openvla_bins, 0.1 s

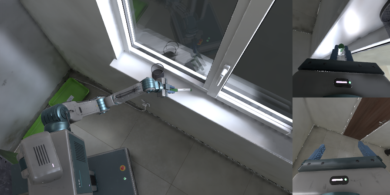R 55 696 809, 68 58 45, -28 77 -57, 110. L 163 -47 1578, 71 11 69, -3 -98 18, 19. Camera 1546, -6 -33 -94

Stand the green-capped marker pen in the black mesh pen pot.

128 128 128 128 128 128 255 126 124 127 135 127 134 0
